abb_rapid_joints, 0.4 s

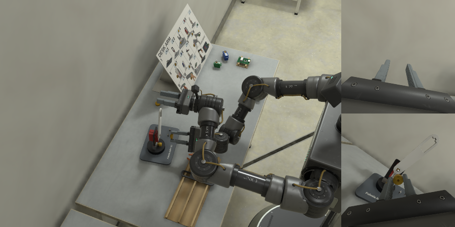R joints 73 0 -126 77 53 -64 -154, 688 65 115, 97 24 -3, 19 -66 72, 26. L joints 89 10 -75 91 -67 -94 -53, 726 77 379, 98 21 4, 21 -95 -25, 44. Torso joints 690. Base. Camera 176 1032 1657, 30 -55 -78, -90 -44 -3
T_ROB_R: MoveAbsJ [73.2,0.3,-125.9,77.3,53.4,-64.1,-153.8], vmax, fine, tool0;
T_ROB_R: g_MoveTo 25.9;
T_ROB_L: MoveAbsJ [88.6,10.1,-74.8,90.9,-66.5,-94.2,-53.0], vmax, fine, tool0;
T_ROB_L: g_MoveTo 43.7;
Set_torso [689.7];
Set_base [0.0,0.0,0.0];

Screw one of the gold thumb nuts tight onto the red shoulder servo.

T_ROB_R: MoveAbsJ [71.0,-3.6,-125.7,68.0,53.9,-63.0,-151.9], vmax, fine, tool0;
T_ROB_R: g_MoveTo 0.0;
T_ROB_L: MoveAbsJ [88.6,10.2,-74.9,91.0,-66.5,-94.2,-52.9], vmax, fine, tool0;
Set_base [-0.1,0.0,0.0];
